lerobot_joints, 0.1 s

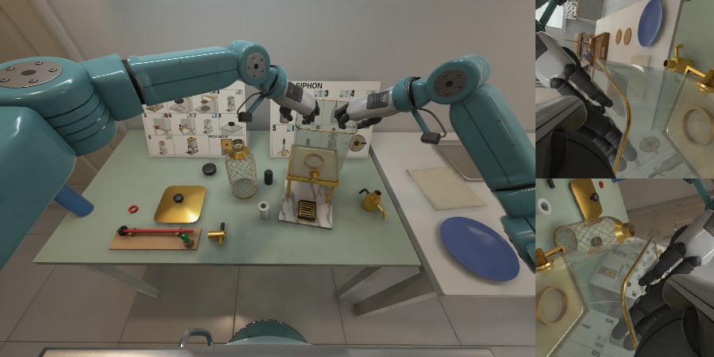R joints 57 41 -30 99 68 -73 -56, 591 -225 1055, 56 -10 -82, 18 98 1, 24, tips 15 27 124, 21 67 126, 4 66 125. L joints 101 8 -96 66 104 -38 -60, 618 -82 1057, 56 -11 -82, 19 98 0, 25, tips 15 -27 124, 21 -66 125, 4 -67 126. Torso joints 318. Base. Head 0 50. Camera 141 0 1370, 64 0 -77, 0 -100 0
{"right_j1.pos": 57.3, "right_j2.pos": 41.0, "right_j3.pos": -30.0, "right_j4.pos": 99.4, "right_j5.pos": 68.4, "right_j6.pos": -73.3, "right_j7.pos": -55.9, "right_grip.pos": 25, "right_thumb_x.pos": 14.8, "right_thumb_y.pos": 27.1, "right_thumb_z.pos": 124.3, "right_index_x.pos": 21.0, "right_index_y.pos": 66.5, "right_index_z.pos": 125.5, "right_middle_x.pos": 3.7, "right_middle_y.pos": 66.0, "right_middle_z.pos": 125.2, "left_j1.pos": 101.0, "left_j2.pos": 8.3, "left_j3.pos": -95.9, "left_j4.pos": 65.5, "left_j5.pos": 103.9, "left_j6.pos": -38.3, "left_j7.pos": -59.9, "left_grip.pos": 26, "left_thumb_x.pos": 15.3, "left_thumb_y.pos": -26.9, "left_thumb_z.pos": 124.4, "left_index_x.pos": 20.7, "left_index_y.pos": -66.4, "left_index_z.pos": 125.1, "left_middle_x.pos": 4.1, "left_middle_y.pos": -66.5, "left_middle_z.pos": 125.7, "t1.pos": 318.4, "forward.pos": 0.0, "left.pos": 0.0, "turn_left.pos": 0.0, "pan.pos": 0.0, "tilt.pos": 50.1}

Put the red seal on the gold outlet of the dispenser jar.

{"right_j1.pos": 58.2, "right_j2.pos": 40.8, "right_j3.pos": -30.1, "right_j4.pos": 99.1, "right_j5.pos": 68.6, "right_j6.pos": -73.9, "right_j7.pos": -55.7, "right_grip.pos": 25, "right_thumb_x.pos": 14.9, "right_thumb_y.pos": 27.0, "right_thumb_z.pos": 124.3, "right_index_x.pos": 20.9, "right_index_y.pos": 66.4, "right_index_z.pos": 125.5, "right_middle_x.pos": 3.7, "right_middle_y.pos": 66.1, "right_middle_z.pos": 125.1, "left_j1.pos": 101.3, "left_j2.pos": 8.4, "left_j3.pos": -95.6, "left_j4.pos": 65.5, "left_j5.pos": 104.1, "left_j6.pos": -38.8, "left_j7.pos": -59.8, "left_grip.pos": 26, "left_thumb_x.pos": 15.5, "left_thumb_y.pos": -26.8, "left_thumb_z.pos": 124.4, "left_index_x.pos": 20.7, "left_index_y.pos": -66.4, "left_index_z.pos": 125.0, "left_middle_x.pos": 4.1, "left_middle_y.pos": -66.4, "left_middle_z.pos": 125.7, "t1.pos": 318.4, "forward.pos": 0.0, "left.pos": 0.3, "turn_left.pos": 0.0, "pan.pos": 0.0, "tilt.pos": 50.1}
